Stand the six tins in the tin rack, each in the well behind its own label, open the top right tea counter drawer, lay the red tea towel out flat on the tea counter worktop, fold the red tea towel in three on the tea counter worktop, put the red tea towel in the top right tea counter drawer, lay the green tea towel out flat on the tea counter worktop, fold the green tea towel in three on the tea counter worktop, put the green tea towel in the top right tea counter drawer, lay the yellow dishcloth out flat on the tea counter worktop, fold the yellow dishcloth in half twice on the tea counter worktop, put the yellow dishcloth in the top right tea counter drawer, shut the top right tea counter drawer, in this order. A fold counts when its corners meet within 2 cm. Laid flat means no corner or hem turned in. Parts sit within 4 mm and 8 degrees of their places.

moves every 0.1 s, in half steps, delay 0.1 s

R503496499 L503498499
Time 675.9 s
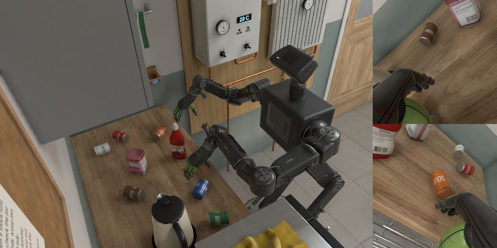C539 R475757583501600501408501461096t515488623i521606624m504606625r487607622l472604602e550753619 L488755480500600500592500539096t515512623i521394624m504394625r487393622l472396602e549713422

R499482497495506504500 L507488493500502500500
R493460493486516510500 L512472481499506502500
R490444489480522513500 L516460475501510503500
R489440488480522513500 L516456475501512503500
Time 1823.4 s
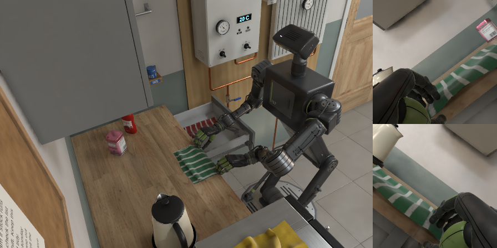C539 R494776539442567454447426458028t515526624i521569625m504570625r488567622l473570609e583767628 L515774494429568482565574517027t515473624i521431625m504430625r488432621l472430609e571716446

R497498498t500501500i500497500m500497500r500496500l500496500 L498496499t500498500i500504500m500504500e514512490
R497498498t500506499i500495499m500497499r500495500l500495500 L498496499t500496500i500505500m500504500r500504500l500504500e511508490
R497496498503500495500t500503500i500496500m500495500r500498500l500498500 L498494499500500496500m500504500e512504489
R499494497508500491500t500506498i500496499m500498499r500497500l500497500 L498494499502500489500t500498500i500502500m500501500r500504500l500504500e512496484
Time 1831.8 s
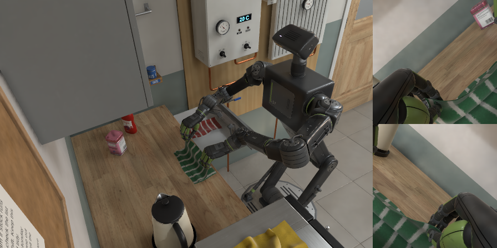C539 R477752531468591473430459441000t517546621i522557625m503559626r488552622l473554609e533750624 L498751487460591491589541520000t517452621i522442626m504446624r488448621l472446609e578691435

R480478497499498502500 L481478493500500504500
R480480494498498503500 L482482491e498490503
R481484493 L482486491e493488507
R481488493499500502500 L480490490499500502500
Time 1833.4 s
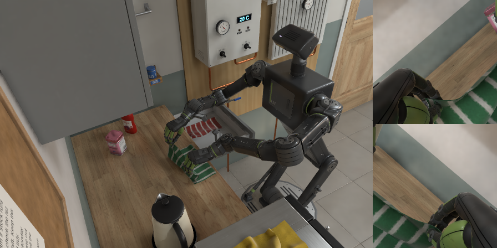C539 R456752523465588470433453442000t517546621i522557625m503559626r488552622l473554609e526748613 L478751478454588490586547519000t517452621i522442626m504446624r488448621l472446609e574693438

R501514498501502498500 L501514498500500500500
R510506504 L511506505499500497500
R521502508504500498500 L522502509500500496500
R529502514505500496500 L529500514501500494500
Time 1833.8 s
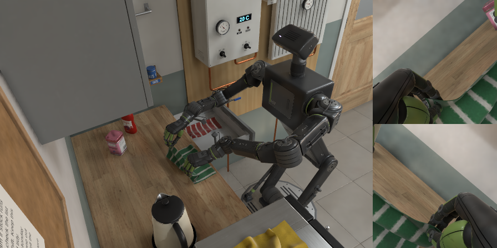C539 R458755524466589471432455442000t517546621i522557625m503559626r488552622l473554609e527749614 L479754479456589490587545519000t517452621i522442626m504446624r488448621l472446609e574694438

R533500516503500495500 L531500515501500494500
R529500514503500495500 L529500514501500494500e499490502
R528502512506500494500 L528502512503500492500
R526504511507500493500 L526502511503500492500
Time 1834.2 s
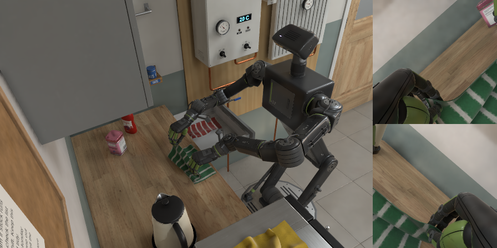C539 R464756527469591474430460441000t517546621i522557625m503559626r488552622l473554609e528749617 L485755482461591491589540520000t517452621i522442626m504446624r488448621l472446609e575692437

R526504511506500494500 L526504511501500491500
R526504511506500494500 L526504511501500491500
R524506510507500493500 L525506513504500490500
R524508508508500491500 L521508511504500490500
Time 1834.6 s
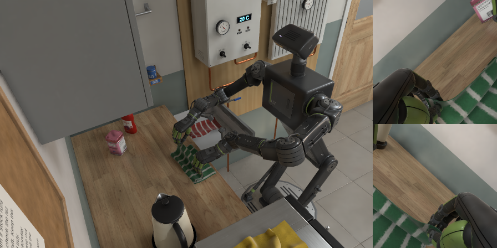C539 R469757530474594478428466439000t517546621i522557625m503559626r488552622l473554609e529748619 L491756485467594493592534520000t517452620i522442626m504446624r488448621l472446609e575692437

R524510508507498493500 L520510510502500489500
R521510508507498493500 L521510508502500489500
R513506506 L513506506e498490503
R506500501 L506500501e499492502
